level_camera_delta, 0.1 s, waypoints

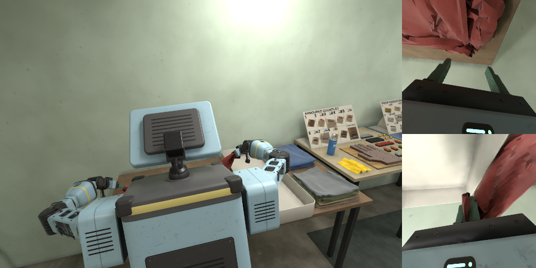R 184 740 1246, -37 70 62, -86 0 -51, 3. L -636 778 1041, 11 69 71, -99 0 16, 80. Base. Camera 906, -4 40 92, 100 9 0

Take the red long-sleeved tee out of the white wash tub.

R501499501500500500499 L504498483500501500505 B499500500
